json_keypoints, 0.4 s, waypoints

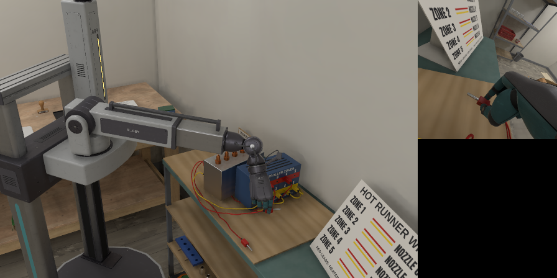R 752 65 959, 9 19 -98, 48 -87 -12, 0, tips 15 39 120, 16 63 122, 7 32 70, -7 29 64, -16 31 56. Base. Camera 1029 -1101 1884, -35 80 -48, 91 41 1
{"arm": {"points": [740.7, 42.8, 1076.0, 747.3, 74.2, 959.9, 756.9, 56.8, 957.5], "thumb": [15.5, 39.2, 120.2], "index": [15.8, 63.2, 122.3], "middle": [6.7, 32.2, 70.5], "ring": [-7.5, 28.9, 64.3], "little": [-16.4, 30.7, 56.3]}, "base": [0.0, 0.0, 0.000]}

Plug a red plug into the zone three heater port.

{"arm": {"points": [751.3, 53.3, 1088.6, 751.4, 82.8, 971.8, 765.3, 68.5, 969.9], "thumb": [20.5, 73.2, 99.2], "index": [24.1, 21.8, 101.3], "middle": [6.6, 32.1, 70.2], "ring": [-8.5, 28.9, 62.3], "little": [-15.9, 30.7, 56.7]}, "base": [-0.1, -0.3, 0.000]}
